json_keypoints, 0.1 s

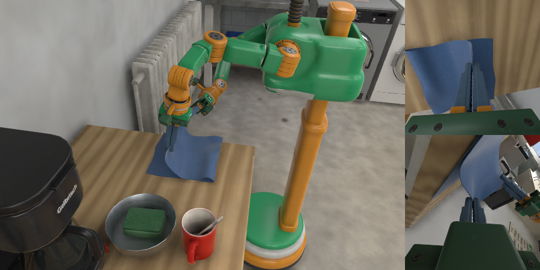R 380 252 909, 40 90 -15, -57 37 73, 2. L 371 420 940, 18 0 -98, 98 0 18, 2. Camera 145 1094 1516, 15 -78 -60, -98 -20 1
{"right": {"points": [332.0, 143.1, 927.1, 386.1, 247.5, 901.0, 373.7, 255.7, 917.0]}, "left": {"points": [350.2, 419.9, 1058.5, 382.1, 420.3, 942.3, 360.6, 420.2, 938.5]}}

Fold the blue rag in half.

{"right": {"points": [341.1, 146.2, 916.6, 397.9, 247.8, 886.1, 389.2, 255.6, 902.3]}, "left": {"points": [369.4, 420.2, 1039.2, 401.0, 420.6, 923.0, 381.3, 420.5, 919.4]}}
